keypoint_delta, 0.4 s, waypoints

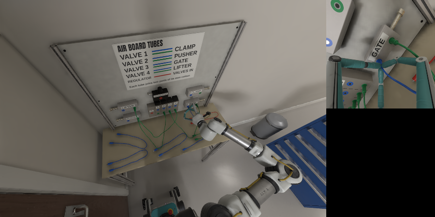R 193 751 574, -26 31 91, 8 95 -30, 4, tips 0 -6 165, 8 6 166, -8 5 166. Base. Head -16 53. Camera 870, 0 80 60, 100 1 0

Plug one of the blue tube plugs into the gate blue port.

R501501498498480506501521493t500485503i509504502m491504502 B500500500 E500501
